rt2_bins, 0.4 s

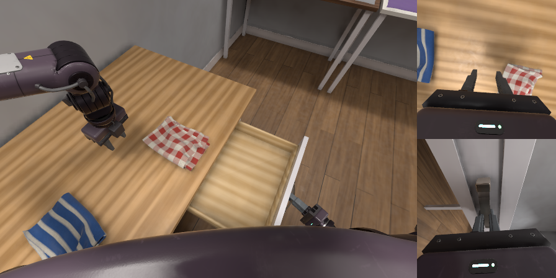R 305 -348 720, 83 55 -11, 8 8 99, 10. L 475 249 964, 8 13 -99, 84 -54 0, 43. Base. Head -6 57. Camera 123 -7 1477, 54 -5 -84, -10 -100 0

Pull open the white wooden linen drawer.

0 124 121 128 128 128 128 254 128 128 128 128 128 128 155 128 128 128 128 128
